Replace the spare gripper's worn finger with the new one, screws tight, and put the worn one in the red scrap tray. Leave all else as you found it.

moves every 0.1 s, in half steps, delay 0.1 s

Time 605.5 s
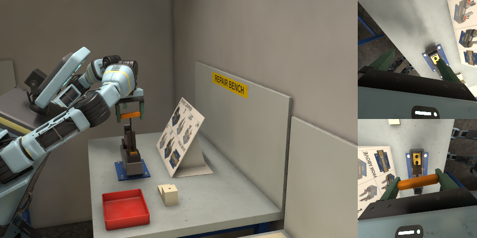C515 R445603618500600500415500448089e424572548 L418604686500600500585500448110e365585728

R503502501502380499500
R501502502502380499500
R502502504502382499500
R502502504502382499500
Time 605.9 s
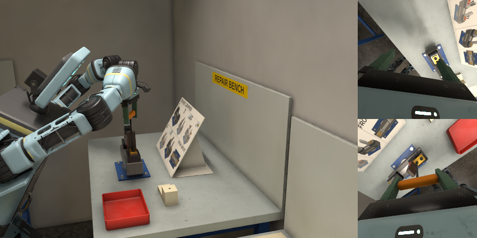C515 R446603618500600500487500401089e425575548 L418604686500600500585500448110e365585728

R502502504502382499500
R502502504502382499500
R502502504502382499500
R502502504502416499500
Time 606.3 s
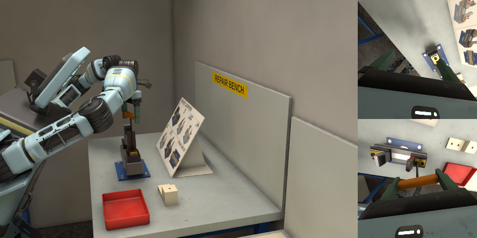C515 R446603618500600499569499428089e426578550 L418604686500600500585500448110e365585728

R501502502502464499500
R501502502502492499500
hold
hold
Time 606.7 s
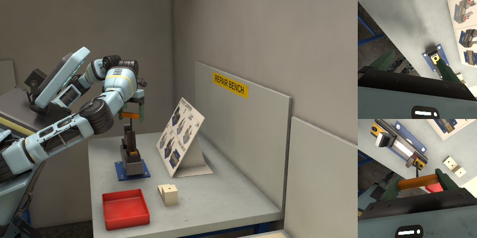C515 R446603618500600500591500459089e426578550 L418604686500600500585500448110e365585728

R501496502500506500500e495488498
R500490500500514500500e492480497
R499486498502548499500e495482494
R499492498502588499500e497486493
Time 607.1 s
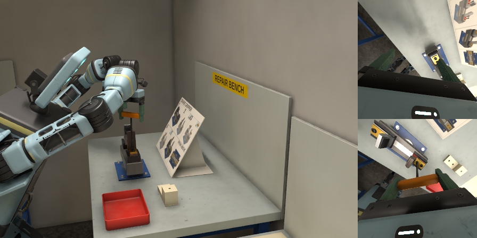C515 R446602618500600499590500456089e425576550 L418604686500600500585500448110e365585728

R499498498501610502500
R499500498501616502500
R497498499499618503500
R497500499498616501500
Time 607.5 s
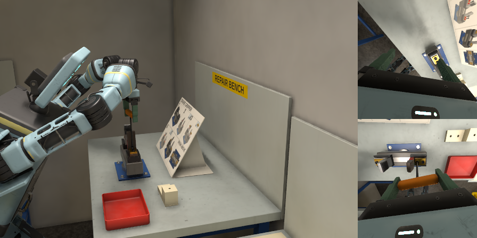C515 R446601618500600501534500406089e424574548 L418604686500600500585500448110e364585728

R498500501498618501500
R500500500500618500500
R498498501501616502500e491482495
R497498499501618502500
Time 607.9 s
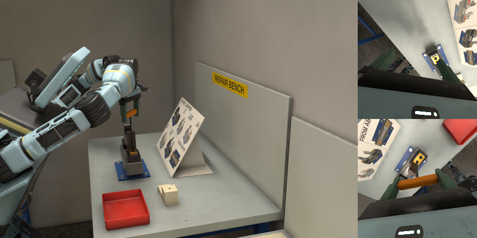C515 R445601618500600500449500414089e423572548 L418604686500600500585500448110e364585728

R498498501500618500500
R500500500498618501500
R499500503501618502500
R501500502500618500500
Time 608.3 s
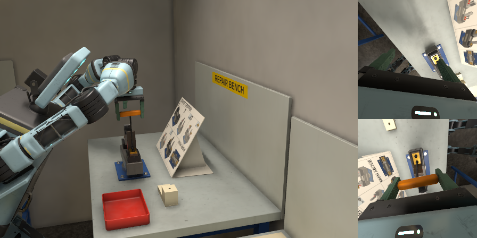C515 R445601618500600500401500484089e421568548 L418604686500600500585500448110e365585728

R501498502498618501500e486478502
R501500502499618503500
R501500502500616500500
R501500502500618500500
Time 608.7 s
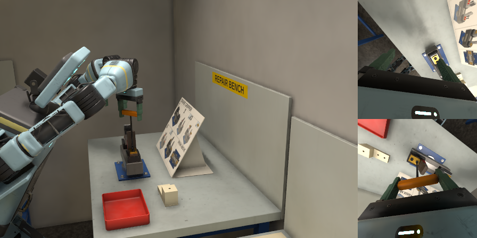C515 R445601618500600500425500566089e419564548 L418604686500600500585500448110e364585728

R500498500500618500500
R500500500498616501500
R502500499499618503500e481480506
R503500501501616502500
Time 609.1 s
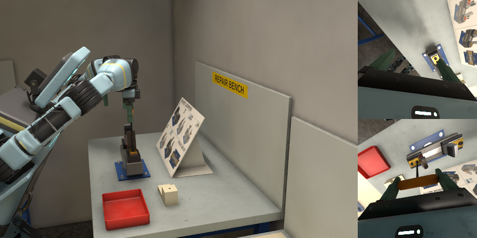C515 R446601618500600500504500600089e416561548 L418604686500600500585500448110e364585728

R502498499500618500500
R500498500498616501500
R500500500498580501500
R500504500500536500500
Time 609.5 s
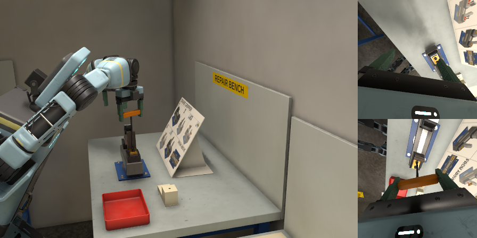C515 R446601618500600500579500561089e412557549 L418604686500600500585500448110e365585728

R500508500e508506494
R500510500e514512492
hold
hold
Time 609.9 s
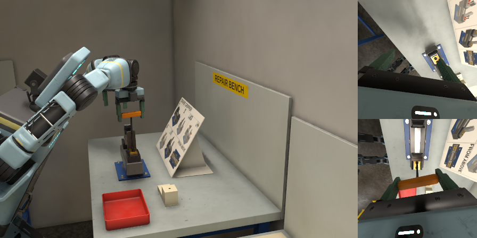C515 R446602618500600500588500548089e413557549 L418604686500600500585500448110e365585728

R500500500
hold
hold
R500500500500466500500e517520494
R500500500502418499500
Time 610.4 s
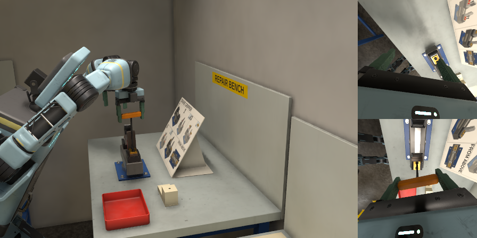C515 R446603618500600500588500548089e414558549 L418604686500600500585500448110e364585728

R500500500502388499500
R501500502500380500500
R499500503500382500500
R498502501502384499500
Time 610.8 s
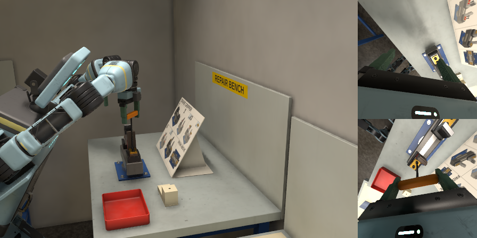C515 R446603618500600500532500595089e418563548 L418604686500600500585500448110e364585728

R497502499504386498500e508506494
R500502500502392499500
R500502500502392499500
R500500500502388499500
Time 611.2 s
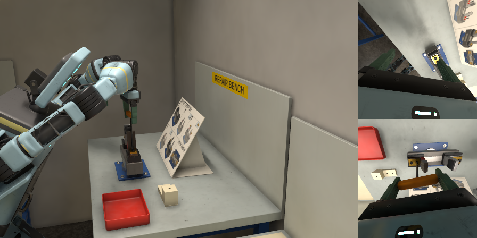C515 R445603618500600500450500587089e420566548 L418604686500600500585500448110e364585728

R500502500502384499500
R500502500502382499500
R500502500502380499500
R500502500502380499500
